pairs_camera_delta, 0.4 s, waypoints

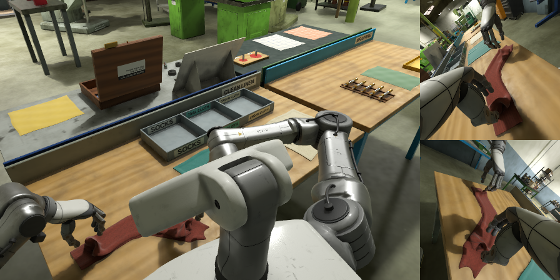R -67 223 876, -1 81 58, -99 -10 13, 46, tips 14 20 134, 25 82 135, 6 82 135, -11 82 131. L -337 266 820, 2 82 58, -71 42 -57, 45, tips 14 -20 134, 25 -80 135, 6 -81 135, -11 -82 131. Base. Camera 755, -1 -82 -58

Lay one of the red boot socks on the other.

R: position x=-17 y=+13 z=+5 rotation rx=+0.1 ry=-3.2 rz=-1.5 grip=-8 thumb thumb_x=+0 thumb_y=+5 thumb_z=-1 index index_x=+0 index_y=-6 index_z=+0 middle middle_x=+0 middle_y=-5 middle_z=+0 ring ring_x=+0 ring_y=-5 ring_z=+0 | L: position x=+11 y=+1 z=+20 rotation rx=+0.6 ry=+0.2 rz=-0.3 grip=-9 thumb thumb_x=+0 thumb_y=-4 thumb_z=+0 index index_x=+0 index_y=+5 index_z=+0 middle middle_x=+1 middle_y=+5 middle_z=+0 ring ring_x=+0 ring_y=+5 ring_z=+0 | base forward=+0 left=+0 turn_left=+0.0
